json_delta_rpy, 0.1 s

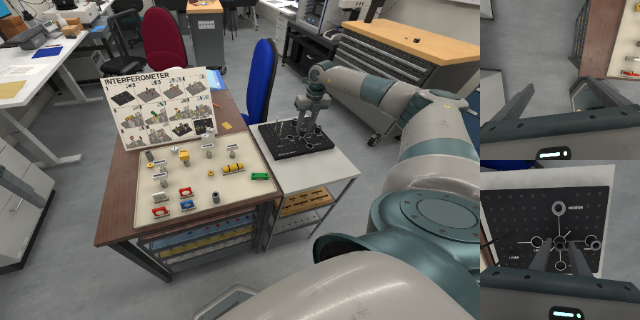R 564 -638 793, 0 0 -100, -42 -91 0, 40. L 562 330 937, 0 0 -100, -1 -100 0, 128. Camera 123 -41 1337, 58 -34 -74, -50 -86 0

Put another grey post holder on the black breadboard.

{"right": {"position": {"x": -2.8, "y": 2.6, "z": 13.8}}}
